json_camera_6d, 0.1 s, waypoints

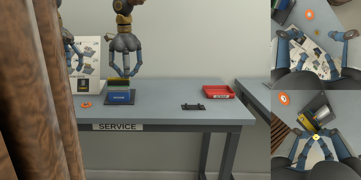R -39 -75 923, 3 91 42, 99 -7 9, 22, tips 0 -20 177, 21 0 178, 0 21 178, -21 0 178. L -323 -99 926, 2 90 43, -4 43 -90, 115, tips 0 67 179, 67 0 178, 0 -67 179, -67 0 179. Base. Camera 465, -2 -90 -43
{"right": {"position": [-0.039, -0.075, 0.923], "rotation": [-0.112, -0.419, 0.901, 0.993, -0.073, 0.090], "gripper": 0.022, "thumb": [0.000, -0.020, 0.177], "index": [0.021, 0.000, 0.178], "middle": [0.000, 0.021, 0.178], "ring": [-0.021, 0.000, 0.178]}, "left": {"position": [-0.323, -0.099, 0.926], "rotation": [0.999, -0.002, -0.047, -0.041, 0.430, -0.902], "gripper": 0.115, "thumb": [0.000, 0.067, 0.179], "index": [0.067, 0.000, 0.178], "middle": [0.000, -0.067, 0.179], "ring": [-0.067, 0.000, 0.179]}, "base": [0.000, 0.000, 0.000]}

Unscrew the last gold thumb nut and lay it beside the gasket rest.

{"right": {"position": [-0.040, -0.075, 0.922], "rotation": [-0.276, -0.401, 0.874, 0.961, -0.141, 0.239], "gripper": 0.008, "thumb": [0.000, -0.010, 0.171], "index": [0.002, 0.000, 0.167], "middle": [0.000, 0.003, 0.167], "ring": [-0.004, 0.000, 0.168]}, "left": {"position": [-0.322, -0.099, 0.926], "rotation": [0.999, -0.002, -0.046, -0.041, 0.430, -0.902], "gripper": 0.116, "thumb": [0.000, 0.068, 0.179], "index": [0.068, 0.000, 0.178], "middle": [0.000, -0.068, 0.179], "ring": [-0.068, 0.000, 0.179]}, "base": [0.000, 0.000, 0.000]}
